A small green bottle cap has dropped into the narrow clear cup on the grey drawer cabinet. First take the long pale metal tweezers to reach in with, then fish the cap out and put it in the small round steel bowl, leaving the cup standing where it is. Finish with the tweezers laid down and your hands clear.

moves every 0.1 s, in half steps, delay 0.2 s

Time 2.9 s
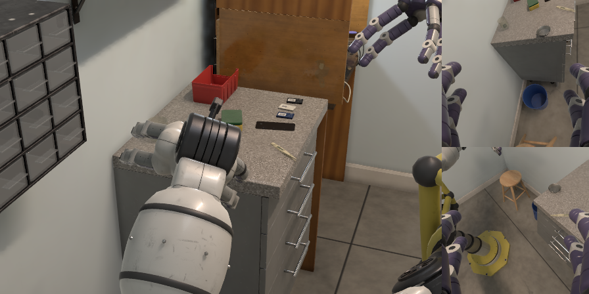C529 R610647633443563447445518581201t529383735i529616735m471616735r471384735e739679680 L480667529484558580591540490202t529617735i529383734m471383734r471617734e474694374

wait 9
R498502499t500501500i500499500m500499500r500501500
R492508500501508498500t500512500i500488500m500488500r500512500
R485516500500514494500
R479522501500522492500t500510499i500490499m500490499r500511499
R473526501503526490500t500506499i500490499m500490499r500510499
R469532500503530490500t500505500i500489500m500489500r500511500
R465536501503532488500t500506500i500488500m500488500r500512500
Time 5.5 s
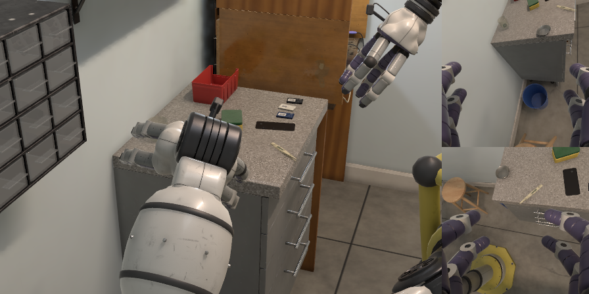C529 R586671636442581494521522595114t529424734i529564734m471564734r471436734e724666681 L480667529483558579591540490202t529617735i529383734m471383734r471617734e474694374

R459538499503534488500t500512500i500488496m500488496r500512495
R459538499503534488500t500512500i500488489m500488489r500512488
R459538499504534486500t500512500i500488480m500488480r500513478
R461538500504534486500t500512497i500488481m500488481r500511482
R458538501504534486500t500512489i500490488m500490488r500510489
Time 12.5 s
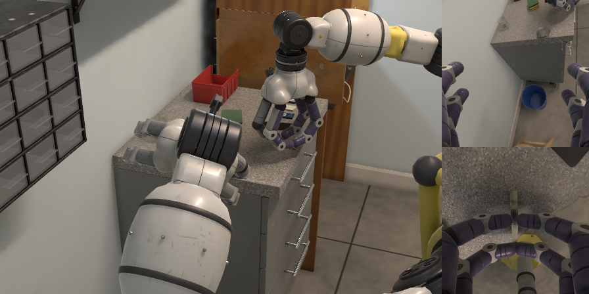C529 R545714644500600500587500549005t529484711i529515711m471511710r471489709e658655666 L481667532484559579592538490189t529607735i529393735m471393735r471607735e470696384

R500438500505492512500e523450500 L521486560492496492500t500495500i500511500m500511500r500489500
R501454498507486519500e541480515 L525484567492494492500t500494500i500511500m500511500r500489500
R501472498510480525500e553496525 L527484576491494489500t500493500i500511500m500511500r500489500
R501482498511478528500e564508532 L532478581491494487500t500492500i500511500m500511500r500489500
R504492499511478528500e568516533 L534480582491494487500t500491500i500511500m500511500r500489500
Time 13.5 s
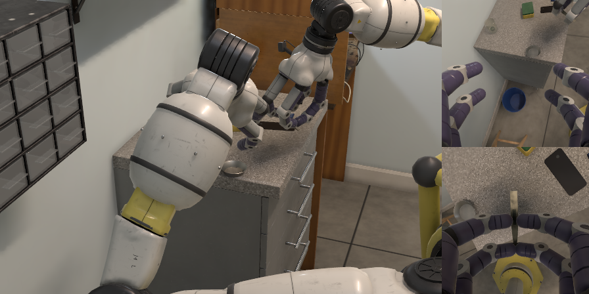C529 R543697644466593511567516573005t529484711i529515711m471511710r471489709e681650674 L495659568491574567599516495128t529582735i529428735m471428735r471572735e458680446

R500494500509476529500 L529482583495494488500t500490500i500512500m500512500r500488500e511442567
R501494498511476530500 L530478581495494486500t500490500i500512500m500512500r500488500
R500494500511476530500 L531480583495494486500t500489500i500512500m500512500r500488500e519466582
R500496500509476529500 L529482585495494486500t500488500i500512500m500512500r500488500
R502494501509476529500 L531480585495494488500t500488500i500512500m500512500r500488500e524444563
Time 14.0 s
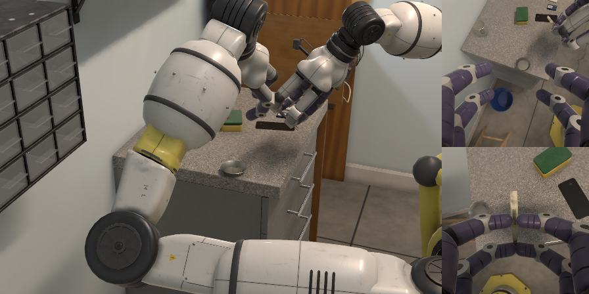C529 R542694643442580511544521587005t529484711i529515711m471511710r471489709e697660680 L504654589496580560600504501093t529566735i529447735m471447735r471553735e462665468

R500494500511476530500 L530480581495494488500t500488500i500513500m500513500r500487500
R498494499511476530500 L530480581495494488500t500487500i500513500m500512500r500487500
R499498502509476529500 L529482583495494486500t500487500i500513500m500513500r500487500
R499498502509476529500 L527484582495492486500t500487500i500511500m500511500r500489500
R499496502511476530500 L530482581497492489500t500487500i500506500m500506500r500494500
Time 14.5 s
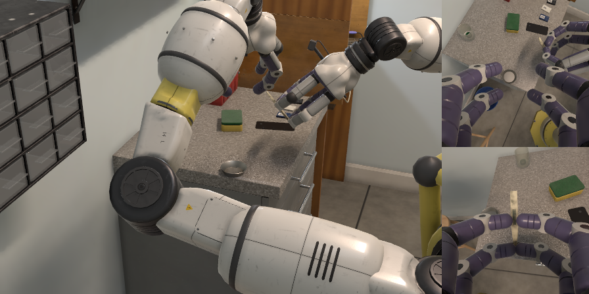C529 R541691643422563504520518596005t529484711i529515711m471511710r471489709e714671682 L513649611503586552599492506053t529545735i529466735m471466735r471534735e471652489

R499494502511476530500 L530490579496492491500t500487500i500503500m500504500r500497500
R499496502509478527500 L529502574496492491500t500496499i500507498m500507498r500493498
R499498502509480527500 L527512568499494489500t500489495i500520493m500520493r500480493
R498498501508482525500 L527522559498494491500t500497500i500499500m500499500r500501500
R498498501507484521500 L524528548498494491500
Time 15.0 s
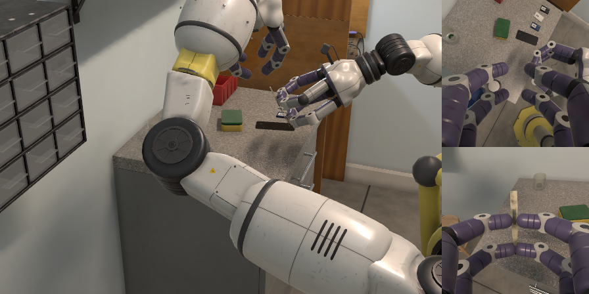C529 R540689642410543492496510599005t529484711i529515711m471511710r471489709e727682681 L521647631511589545597481514024t529528734i529478734m471478734r471522734e483646507

R499498504505486518500 L522530541500496494500
R499498502504486516500 L518530534500496494500i500496501
R498500501503488513500 L517528529500496494500
R497498503502494509500t500503499i500496498m500497499r500503499 L514524525
R499500502501498504500 L511518520501498496500
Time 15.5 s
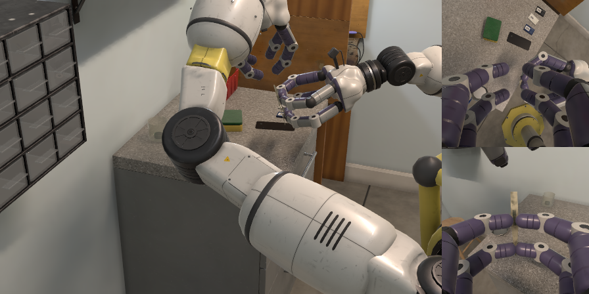C529 R540687642406529481481501598002t529485710i529512710m471511710r471489709e732688680 L528654642515590541595475519023t529525735i529476734m471476734r471525734e489648516

R500500500m500497499 L509512513
L502506507
L499502502500500500500
hold
hold
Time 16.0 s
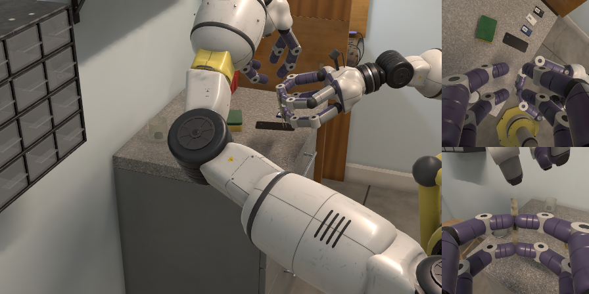C529 R539687642406526480479500598000t529486710i529512710m471511710r471489710e732688680 L530658646517590541594473520024t529525735i529476734m471476734r471525734e491649518

L508518500499500502500t500495500i500504500m500505500r500495500
L516534500501500504500
L520544503501500504500t500495500i500505500m500505500r500495500
L514538504t500497499i500504499m500504499r500496499
L508530500t500491497i500512496m500512496r500488496
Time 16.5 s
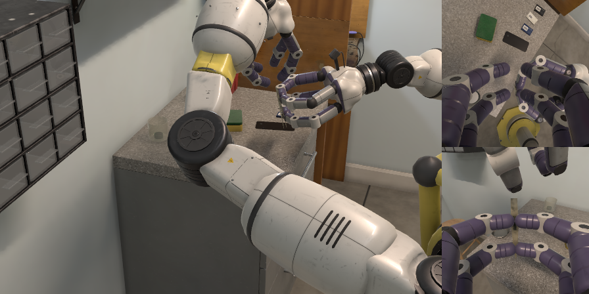C529 R539687642406526480479500598000t529486710i529512710m471511710r471489710e732688680 L533663646515590541595475520016t529520735i529479734m471480734r471521734e490653518

L506524500t500501500i500501500m500500501r500500501
L502516501t500503501m500497501r500503501
Lm500494502r500506502
L502498501m500498500r500502500
hold
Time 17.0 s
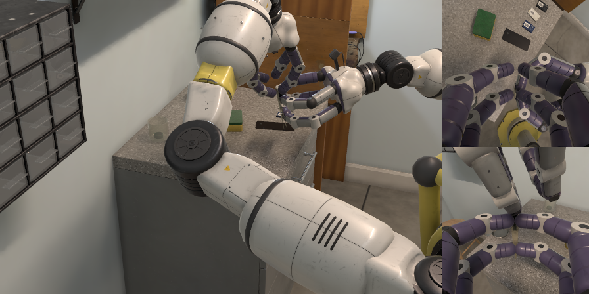C529 R539687642406526480479500598000t529486710i529512710m471511710r471489710e732688680 L534669647515590541595475520010t529519734i529483734m471482734r471518734e489656517

hold
hold
Lt500495500i500504500m500504500r500496500
hold
Lt500495500m500504500r500496500
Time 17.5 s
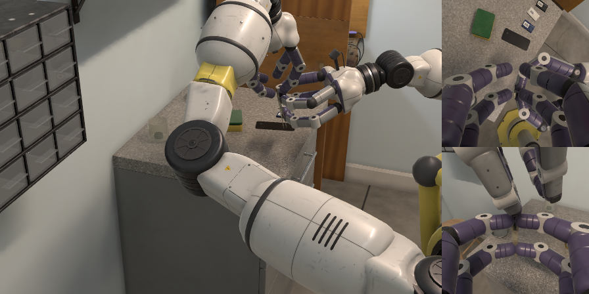C529 R539687642406526480479500598000t529486710i529512710m471511710r471489710e732688680 L534669647515590541595475520007t529516734i529484734m471483734r471517734e489656517

Lt500495500i500504500m500504500r500496500
Lt500495500m500504500r500496500
Li500504500m500499500r500496500
Rt500501500i500497499m500496498r500504498 Lt500499500i500501500m500501500r500499500
hold
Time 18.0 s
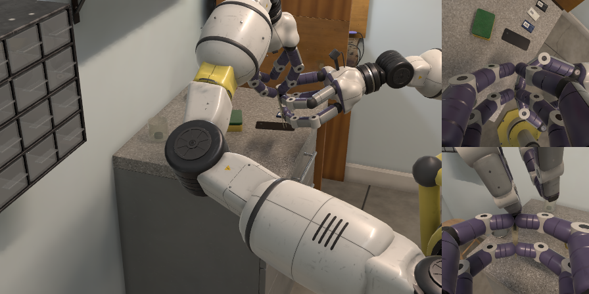C529 R539687642406526480479500598000t529486710i529512710m471511710r471489710e732688680 L534669647515590541595475520000t529511735i529487735m471486735r471512735e489656517

Lt500500499m500502499
Lm500502499
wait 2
Ri500498499m500497498r500503498
Rt500501500i500499500m500499500r500501500
Rt500499500i500501500m500501500r500499500
Rt500496500i500503500m500503500r500497500
Rt500494500i500506500m500505500r500494500
Rt500483500i500518500m500517500r500481500
Rt500482502i500520500m500521500r500477500
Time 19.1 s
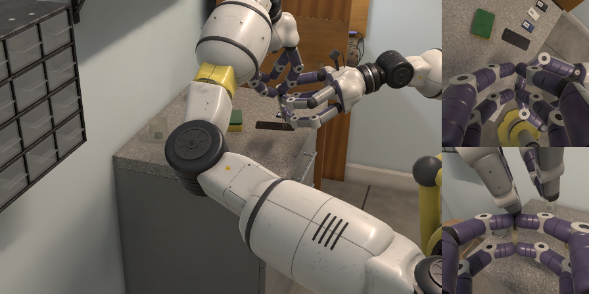C529 R539687642406526480479500598004t529484710i529514710m471513710r471487710e732688680 L534669647515590541595475520000t529511734i529487735m471486735r471513735e489656517

Rr500484500
hold
Rt500499499r500499500
hold
hold
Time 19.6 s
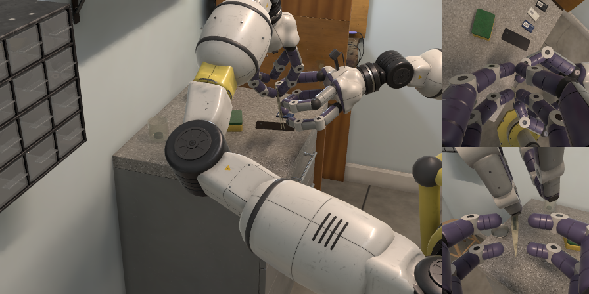C529 R539687642406526480479500598044t529464712i529535710m471534710r471465710e732688680 L534669647515590541595475520000t529511734i529487735m471486735r471513735e489656518

hold
hold
R504500501e508494500
R520494503e523492498
R537488508e538486496 L498500499
